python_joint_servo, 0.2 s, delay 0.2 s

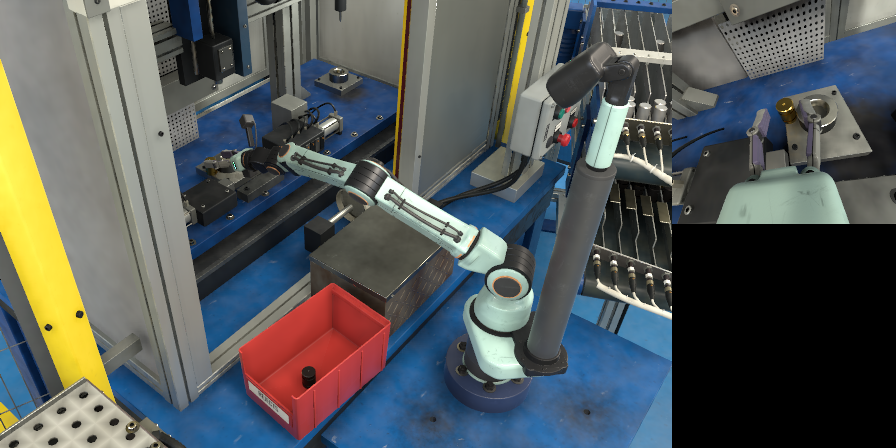R joints 25 63 -38 59 -12 -8 -150, 520 -472 183, 66 -65 -36, -70 -71 0, 40. Camera 391 811 1017, -8 -77 -63, -99 10 0
arm.servo_j([0.443, 1.092, -0.660, 1.032, -0.207, -0.136, -2.625])
arm.gripper.move(0.040)

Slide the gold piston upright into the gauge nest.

arm.servo_j([0.510, 1.204, -0.639, 0.810, -0.198, -0.048, -2.587])
